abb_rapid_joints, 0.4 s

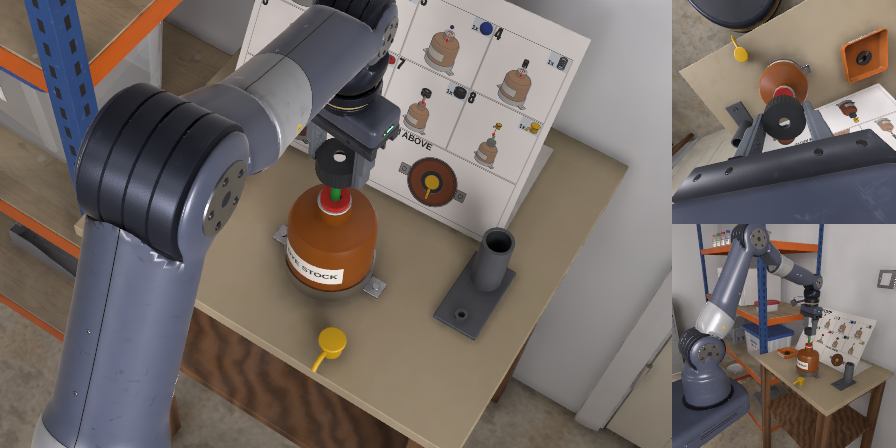R joints 11 36 74 0 70 -168, 549 -92 960, 1 0 -100, 39 92 0, 51. Torso joints 455. Camera -127 -230 1910, 53 10 -84, 28 -96 6
MoveAbsJ [10.7,35.6,73.7,0.1,70.2,-167.9], vmax, fine, tool0;
g_MoveTo 51.0;
Set_torso [455.0];

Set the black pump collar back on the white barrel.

MoveAbsJ [10.8,36.8,75.3,0.1,67.5,-167.8], vmax, fine, tool0;
g_MoveTo 37.7;
